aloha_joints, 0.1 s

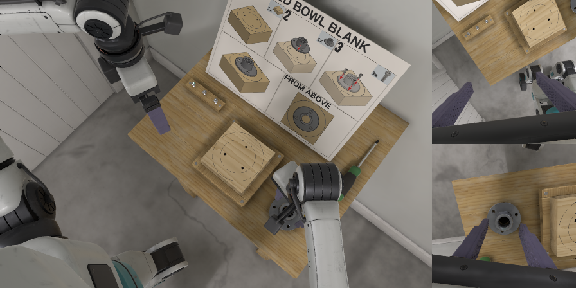R joints 97 -2 -93 62 -82 91 -123, 506 53 865, 0 0 -100, -12 99 0, 62. L joints 1 124 21 112 130 -95 30, 330 358 1038, 0 0 -100, 0 -100 0, 128. Torso joints 256. Base. Camera 336 5 1641, 11 32 -94, 89 -45 -5
[0.020, 2.161, 0.369, 1.962, 2.263, -1.653, 0.529, 1.00, 1.696, -0.043, -1.620, 1.074, -1.433, 1.582, -2.142, 0.48, 0.256, 0.000, 0.000, 0.000]

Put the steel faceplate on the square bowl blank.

[0.020, 2.161, 0.369, 1.962, 2.263, -1.653, 0.529, 1.00, 1.659, -0.042, -1.641, 1.085, -1.457, 1.546, -2.136, 0.44, 0.256, 0.000, 0.000, 0.000]
